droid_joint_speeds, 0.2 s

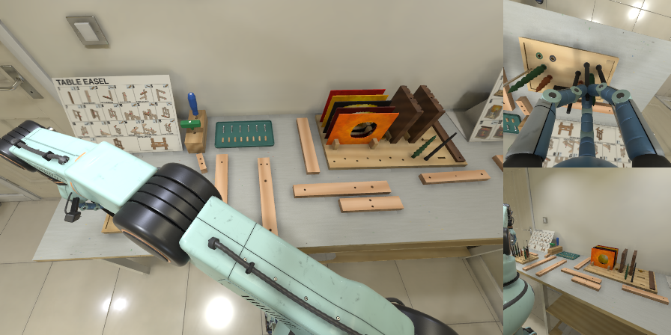R joints -66 63 39 -6 76 -9, 274 635 174, 0 0 -100, 23 97 0, 1, tips 0 -8 146, 8 4 146, -8 4 146. Torso joints 302. Base. Camera 40 213 742, 54 3 -84, 5 -100 0

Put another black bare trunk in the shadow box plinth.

[0.00, -0.01, 0.01, 0.00, 0.00, 0.00, 0.97, 0.000, -0.040, 0.014, 0.047, 0.025, 0.021, -0.046, 0.028, 0.021, 0.000, 0.000, 0.000, 0.00]
